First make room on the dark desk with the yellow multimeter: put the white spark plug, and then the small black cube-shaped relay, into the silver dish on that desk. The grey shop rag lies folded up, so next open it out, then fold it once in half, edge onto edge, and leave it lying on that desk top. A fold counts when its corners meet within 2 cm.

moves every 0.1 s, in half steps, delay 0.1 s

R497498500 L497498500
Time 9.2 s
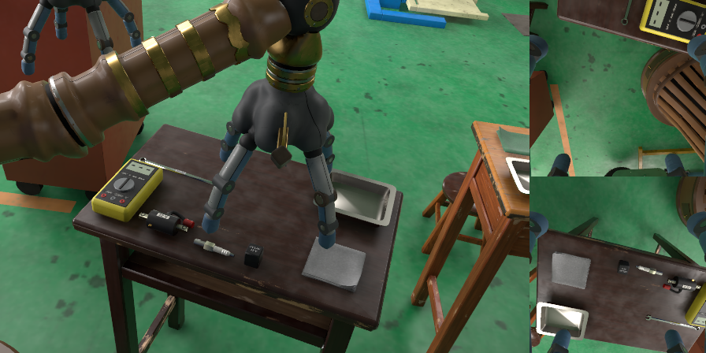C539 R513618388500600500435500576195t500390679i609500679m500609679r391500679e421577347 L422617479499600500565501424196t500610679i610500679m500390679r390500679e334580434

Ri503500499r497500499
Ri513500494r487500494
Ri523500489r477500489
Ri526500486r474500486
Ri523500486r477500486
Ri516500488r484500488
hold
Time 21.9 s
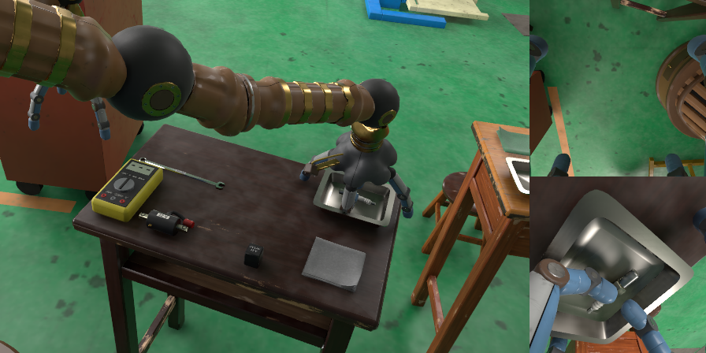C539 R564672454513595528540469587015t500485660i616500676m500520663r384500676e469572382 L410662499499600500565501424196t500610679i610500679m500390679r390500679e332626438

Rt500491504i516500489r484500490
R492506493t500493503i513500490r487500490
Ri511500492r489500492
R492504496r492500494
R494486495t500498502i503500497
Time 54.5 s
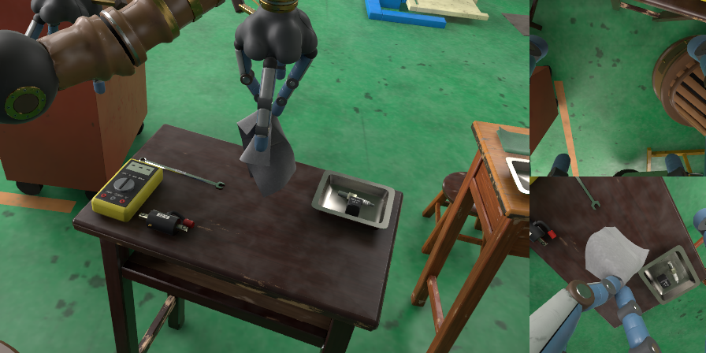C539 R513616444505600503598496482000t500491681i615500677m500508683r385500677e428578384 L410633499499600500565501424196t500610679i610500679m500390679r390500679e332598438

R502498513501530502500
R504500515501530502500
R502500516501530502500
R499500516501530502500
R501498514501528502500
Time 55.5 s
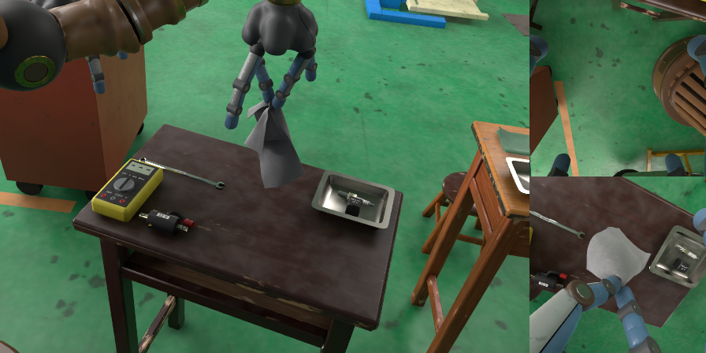C539 R514617453503600502575499434000t500491681i615500677m500508683r385500677e429572393 L410633499499600500565501424196t500610679i610500679m500390679r390500679e332598438

R497498500500504500500
hold
R499498498
hold
hold
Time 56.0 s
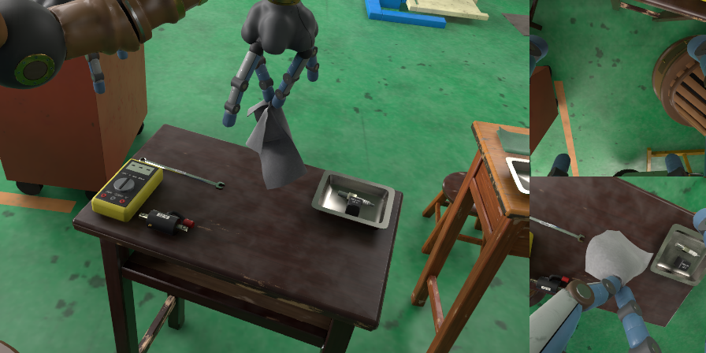C539 R514617453503600502574499433000t500491681i615500677m500508683r385500677e429571393 L410633499499600500565501424196t500610679i610500679m500390679r390500679e332598438

hold
hold
hold
hold
hold
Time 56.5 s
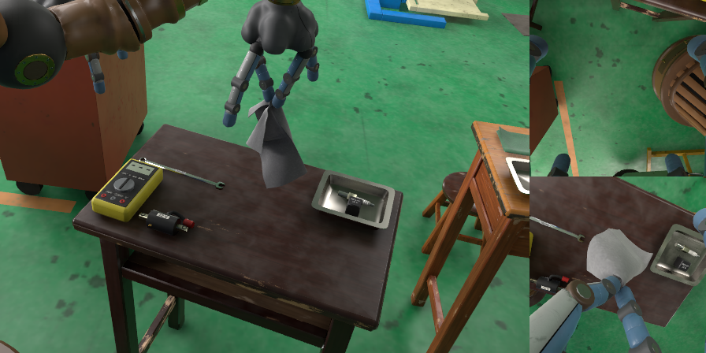C539 R514617453503600502574499433000t500491681i615500677m500508683r385500677e429571393 L410633499499600500565501424196t500610679i610500679m500390679r390500679e332598438

hold
hold
hold
hold
hold
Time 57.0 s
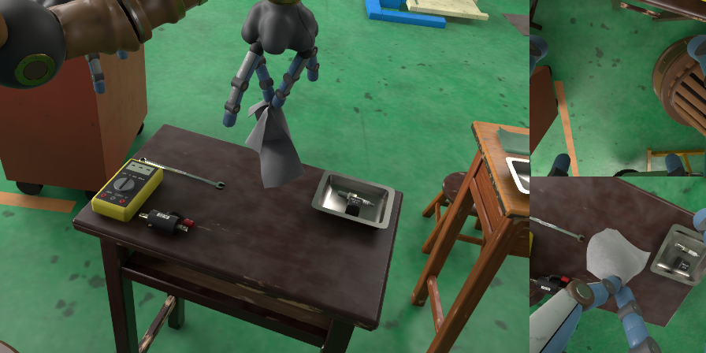C539 R514617453503600502574499433000t500491681i615500677m500508683r385500677e429571393 L410633499499600500565501424196t500610679i610500679m500390679r390500679e332598438

hold
hold
hold
hold
hold
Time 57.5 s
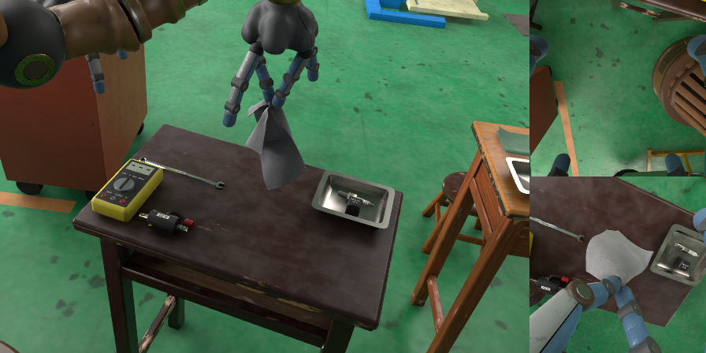C539 R514617453503600502574499433000t500491681i615500677m500508683r385500677e429571393 L410633499499600500565501424196t500610679i610500679m500390679r390500679e332598438

hold
hold
hold
hold
hold
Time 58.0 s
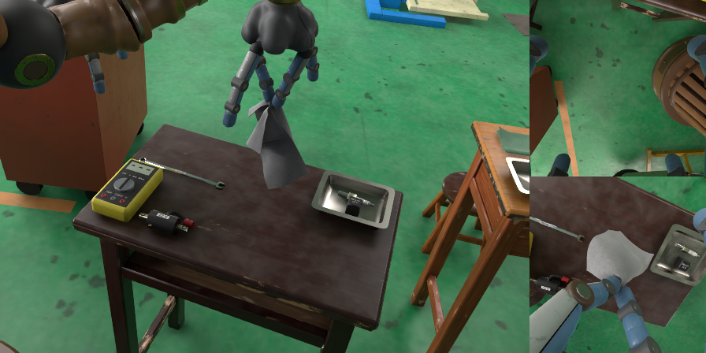C539 R514617453503600502574499433000t500491681i615500677m500508683r385500677e429571393 L410633499499600500565501424196t500610679i610500679m500390679r390500679e332598438

hold
hold
hold
hold
hold
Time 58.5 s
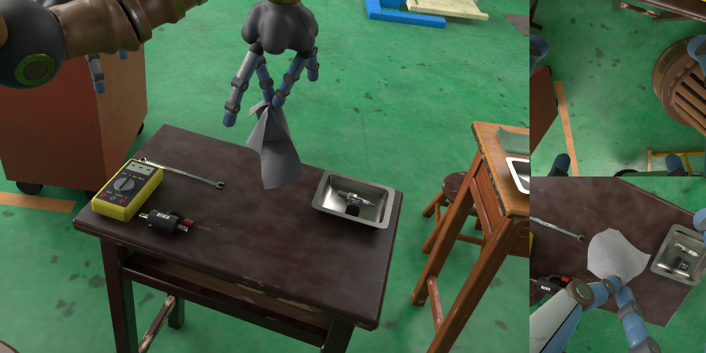C539 R514617453503600502574499433000t500491681i615500677m500508683r385500677e429571393 L410633499499600500565501424196t500610679i610500679m500390679r390500679e332598438

hold
hold
hold
hold
hold
R499516498
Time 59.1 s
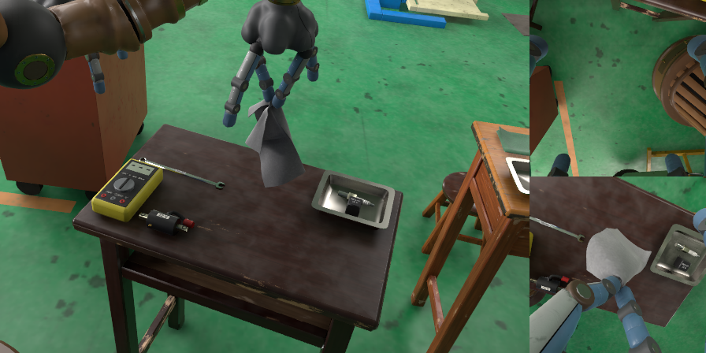C539 R514617453503600502574499433000t500491681i615500677m500508683r385500677e429571393 L410633499499600500565501424196t500610679i610500679m500390679r390500679e332598438

R498534494501502502500
R494542479498502504500
R491542467496502505500
R485540456497508502500
R482538449500514500500
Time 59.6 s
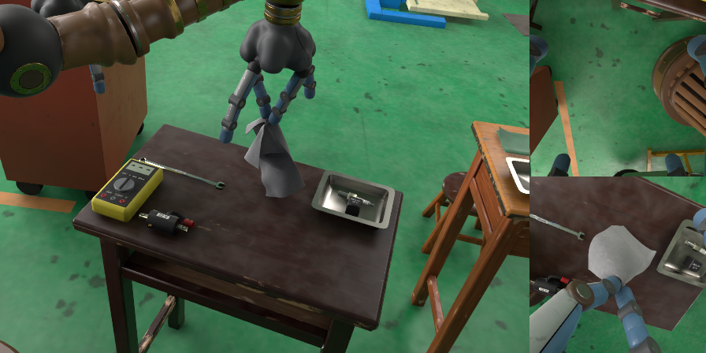C539 R512626448500600500573500431000t500491681i615500677m500508683r385500677e427575389 L410633499499600500565501424196t500610679i610500679m500390679r390500679e332598438

R479538446500516500500 L499498498
R478536447500518500500
R476536448500518500500
R475538449500518500500
R476538451498520501500
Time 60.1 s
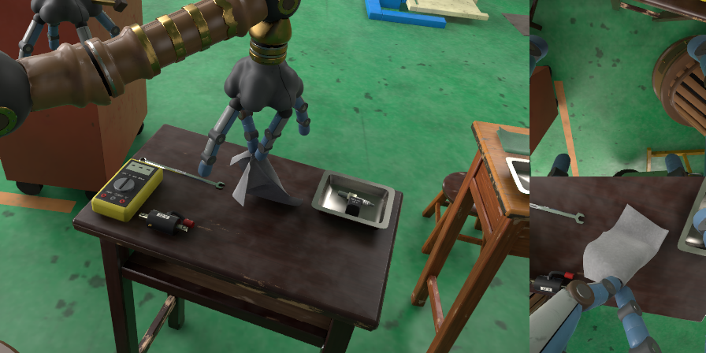C539 R507637434501600501560500420000t500491681i615500677m500509683r385500677e418585378 L410633499499600500565501424196t500610679i610500679m500390679r390500679e332598438

R474538452498522501500
R473540453500522500500
R473538453500520500500
R476534458500518503500
R482526469501514502500
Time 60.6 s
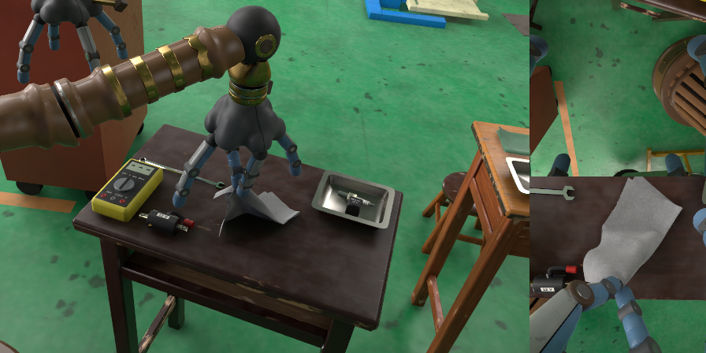C539 R500647422501600500545500411000t500491681i615500677m501509683r385500677e412591369 L410633499499600500565501424196t500610679i610500679m500390679r390500679e332598438

R490514483500508500500
hold
hold
R499498498
hold
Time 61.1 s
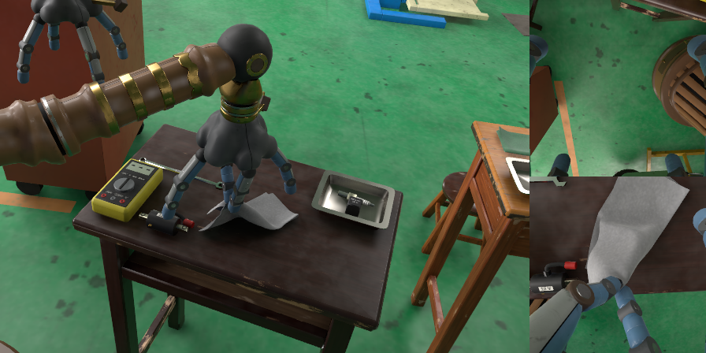C539 R498651418500600500538500408000t500491681i615500677m501509683r385500677e409593365 L410633499499600500565501424196t500610679i610500679m500390679r390500679e332598438

hold
hold
R499512488
R500528477
R501536472
R501538472
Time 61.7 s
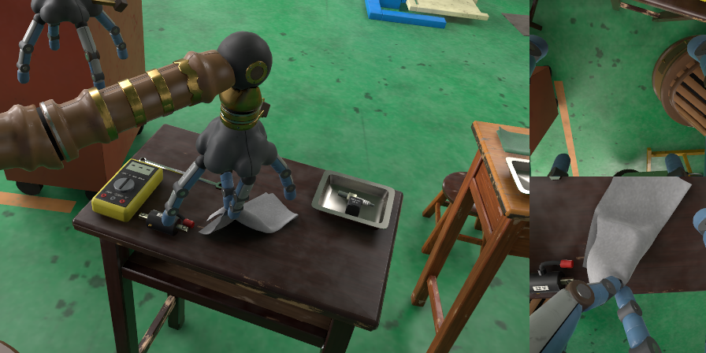C539 R498654416500600500539500408000t500491681i615500677m501509683r385500677e409594363 L410633499499600500565501424196t500610679i610500679m500390679r390500679e332598438

R501538472
R502534473
R504530475
R502530473
R504530475
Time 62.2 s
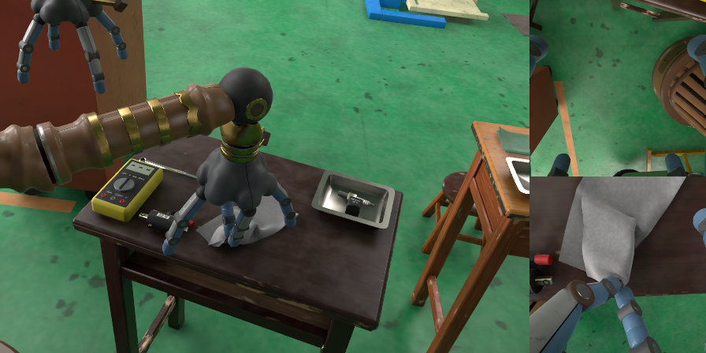C539 R499664409500600500539500408000t500491681i615500677m501509683r385500677e408595359 L410633499499600500565501424196t500610679i610500679m500390679r390500679e332598438

R503526478
R500514487
R499502496
hold
hold
hold
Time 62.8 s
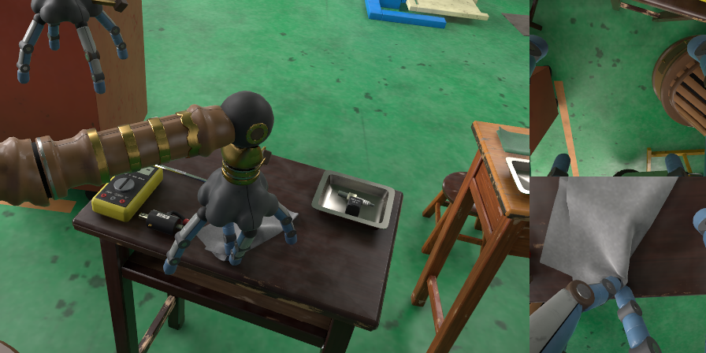C539 R500670404500600500539500408000t500491681i615500677m501509683r385500677e408596357 L410633499499600500565501424196t500610679i610500679m500390679r390500679e332598438

hold
R507498490
R517496482
R522496479
R520498480
R510498487
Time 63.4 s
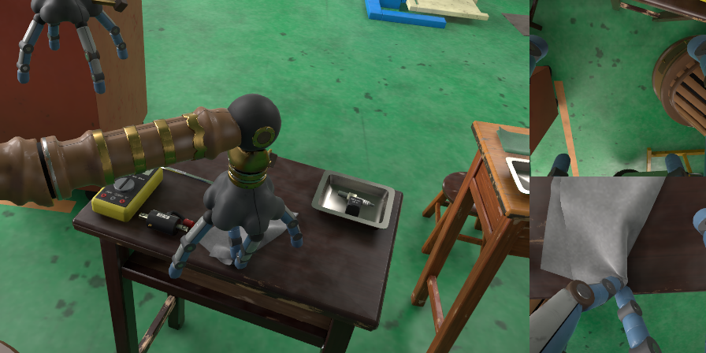C539 R504670401500600500539500408000t500491681i615500677m501509683r385500677e410595357 L410633499499600500565501424196t500610679i610500679m500390679r390500679e332598438

hold
hold
hold
Rt500515491i503500499m499476487r497500499
Rt500505495i514500493m499490493r486500493
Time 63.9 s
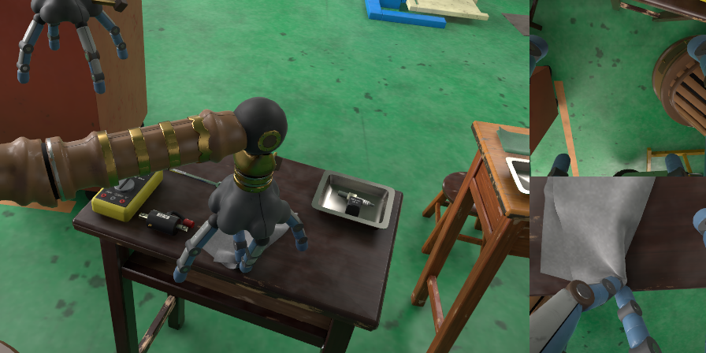C539 R505669400500600500539500408000t500491681i616500677m501509683r384500677e410595357 L410633499499600500565501424196t500610679i610500679m500390679r390500679e332598438

Rt500493497i521500487m499508498r474500484
Rt500487500i525500484m500515499r478500486
Rt500488500i518500487m499518499r484500489
Rt500493500i511500492m500510497r490500492
Rt500500499i504500496m500501497
